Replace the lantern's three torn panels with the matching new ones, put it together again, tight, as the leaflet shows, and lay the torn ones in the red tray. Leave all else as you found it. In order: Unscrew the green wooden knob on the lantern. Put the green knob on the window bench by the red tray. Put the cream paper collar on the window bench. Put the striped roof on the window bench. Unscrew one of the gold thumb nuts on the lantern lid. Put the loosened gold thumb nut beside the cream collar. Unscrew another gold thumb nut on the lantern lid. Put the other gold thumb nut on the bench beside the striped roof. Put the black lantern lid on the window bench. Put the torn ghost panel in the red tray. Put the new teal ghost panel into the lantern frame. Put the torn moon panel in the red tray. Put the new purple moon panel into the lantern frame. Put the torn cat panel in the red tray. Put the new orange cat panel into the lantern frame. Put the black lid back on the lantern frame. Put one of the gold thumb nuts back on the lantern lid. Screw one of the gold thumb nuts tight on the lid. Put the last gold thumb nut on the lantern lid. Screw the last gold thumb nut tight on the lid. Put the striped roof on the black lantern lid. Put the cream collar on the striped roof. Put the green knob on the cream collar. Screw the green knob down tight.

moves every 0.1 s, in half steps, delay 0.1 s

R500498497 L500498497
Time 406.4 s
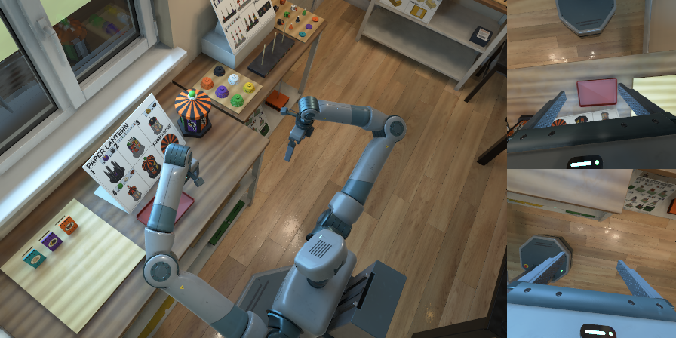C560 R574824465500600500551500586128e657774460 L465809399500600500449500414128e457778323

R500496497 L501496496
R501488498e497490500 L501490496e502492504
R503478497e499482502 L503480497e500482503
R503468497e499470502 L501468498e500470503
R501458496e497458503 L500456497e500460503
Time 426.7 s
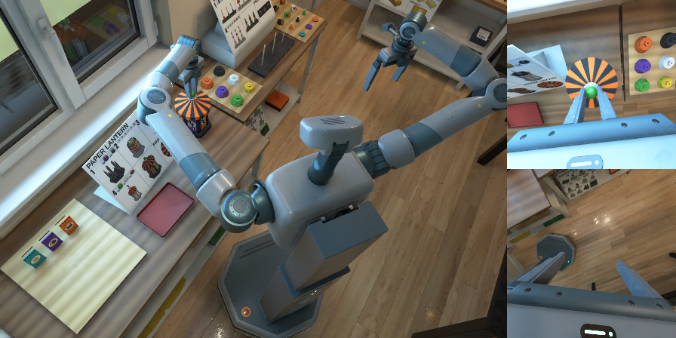C560 R646754497500600500591500542128e711704445 L462812521500600500546500589027e443734438

L501500496500360500500
L501500496500360500500
L501500496500360500500
L501500496500360500500e512486508
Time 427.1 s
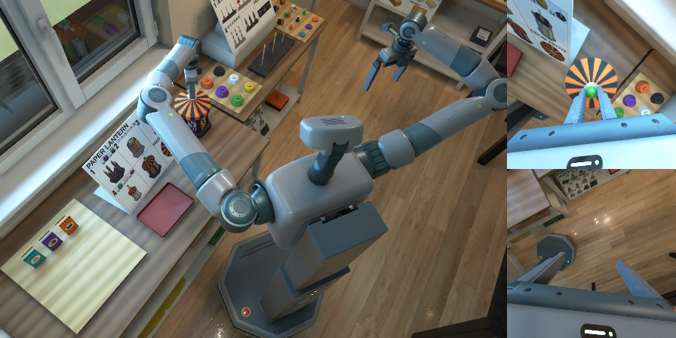C560 R646754497500600500591500542128e711704445 L462812521500600500471500596027e444732438

L501500496500382500500
L501500496500424500500
L501500496500462500500
hold
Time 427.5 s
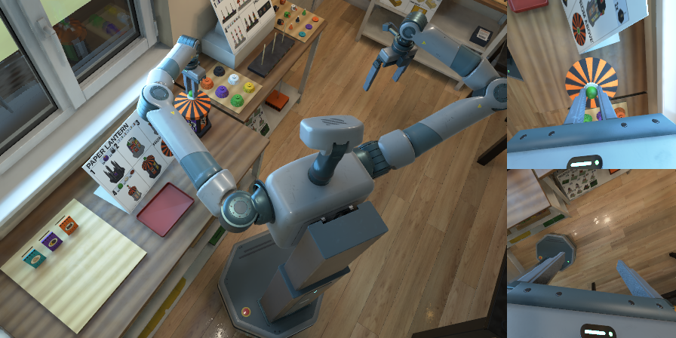C560 R646754497500600500591500542128e711704445 L462812521500600500418500557027e445730439

hold
hold
L501500496500500500515
L501500496500500500511
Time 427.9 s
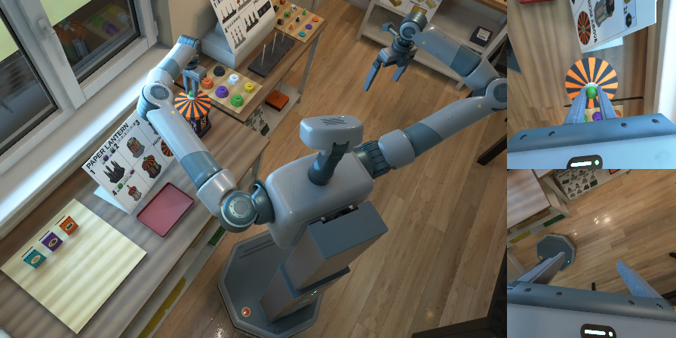C560 R646754497500600500591500542128e711704445 L462812521500600500415500552027e445730439

hold
hold
L500498497501508498500
L500498497501544498500
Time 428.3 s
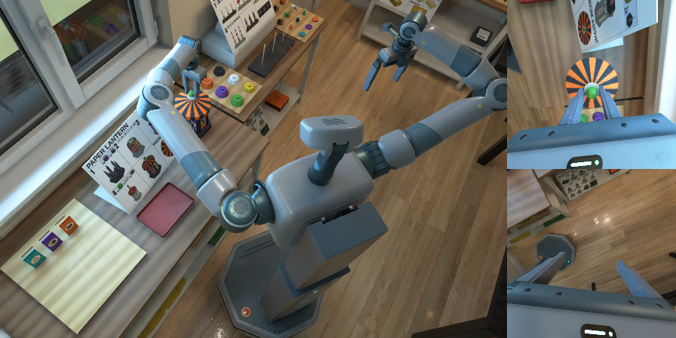C560 R646754497500600500591500542128e711704445 L462813521500600500415500552038e445730439

L500498497500584500500
L498498496500616500500
L497498497500630500500
L498498496500636500500
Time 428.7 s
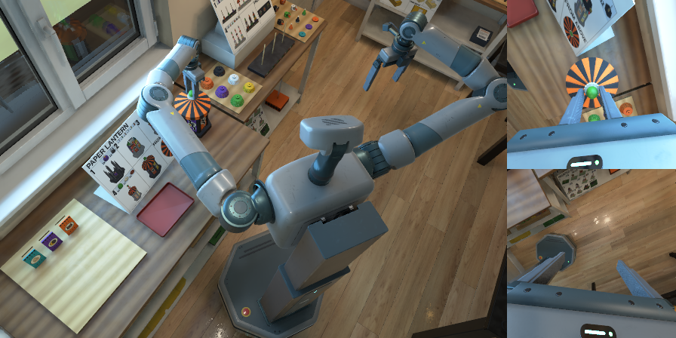C560 R646754497500600500591500542128e711704445 L462813521500600500439500579038e444731438

L498498496500638500500
L500498497500638500500
L500498497500638500500
L500498497500638500500
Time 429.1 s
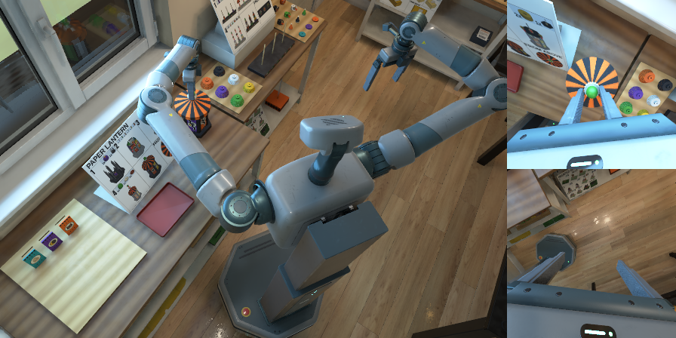C560 R646754497500600500591500542128e711704445 L462813521500600499510501599038e444733438

L498498496501640498500
L498498496501640498500
L497498497500638500500e503508503
L500498497500638500500
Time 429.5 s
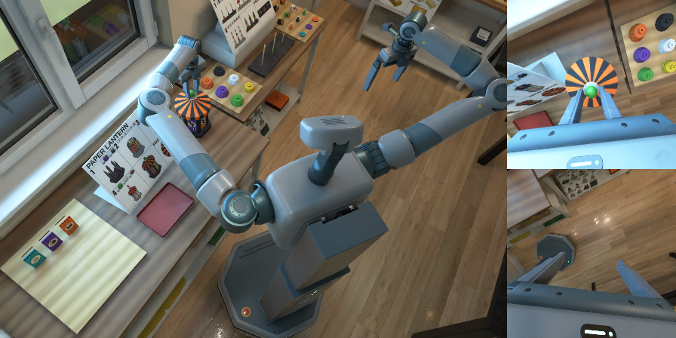C560 R646754497500600500591500542128e711704445 L462812521500600499577500564038e443735438

L500498500500638500500
L500498500500638500500
L498498499500638500500
L500498497501638498500
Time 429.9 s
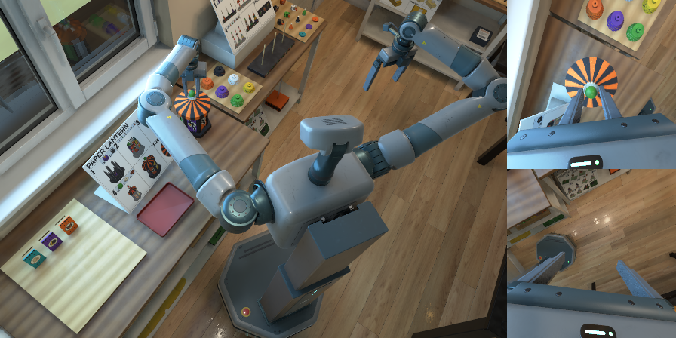C560 R646754497500600500591500542128e711704445 L462812521499600499600500493038e443737438

L500498497501640498500
L500498494500640500500
L500498494500640500500
L501498496500638500500
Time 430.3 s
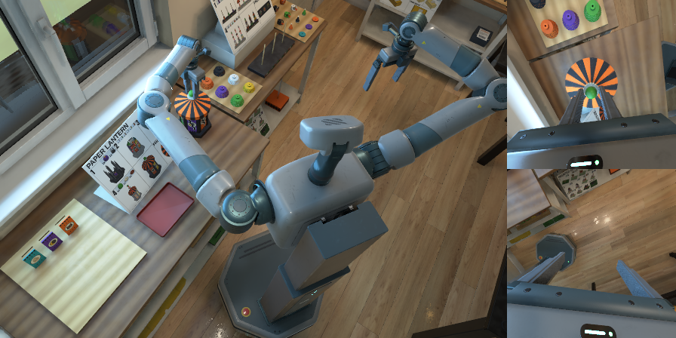C560 R646754497500600500591500542128e711704445 L462812521499600500566500425038e442738438

L500498497500638500500e503506503
L500498497500638500500
L498498499500638500500
L498498496500638500500
